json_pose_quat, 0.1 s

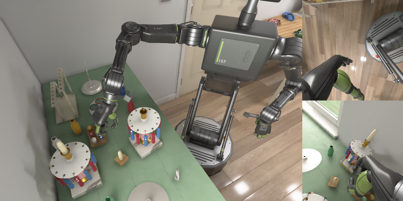R 605 -421 975, 7 18 -98, 92 -39 -1, 12, tips 17 28 107, 17 66 108, 6 43 74, -10 40 66, -21 39 59. L 89 266 698, -78 7 -62, -62 -20 76, 96, tips 15 12 123, 21 -106 124, 4 -106 125, -13 -107 122, -28 -104 102. Base. Camera 941 -87 1630, -63 -26 -73, -37 93 -1
{"right": {"position": [0.605, -0.421, 0.975], "rotation": [0.058, -0.830, -0.548, -0.080], "gripper": 0.012, "thumb": [0.017, 0.028, 0.107], "index": [0.017, 0.066, 0.108], "middle": [0.006, 0.043, 0.074], "ring": [-0.010, 0.040, 0.066], "little": [-0.021, 0.039, 0.059]}, "left": {"position": [0.089, 0.266, 0.698], "rotation": [0.252, 0.687, -0.582, -0.356], "gripper": 0.096, "thumb": [0.015, 0.012, 0.123], "index": [0.021, -0.106, 0.124], "middle": [0.004, -0.106, 0.125], "ring": [-0.013, -0.107, 0.122], "little": [-0.028, -0.104, 0.102]}, "base": [0.000, 0.000, 0.000]}

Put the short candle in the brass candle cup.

{"right": {"position": [0.604, -0.422, 0.977], "rotation": [0.057, -0.831, -0.548, -0.080], "little": [-0.021, 0.040, 0.059]}, "left": {"position": [0.087, 0.267, 0.698]}, "base": [0.026, -0.004, 0.027]}
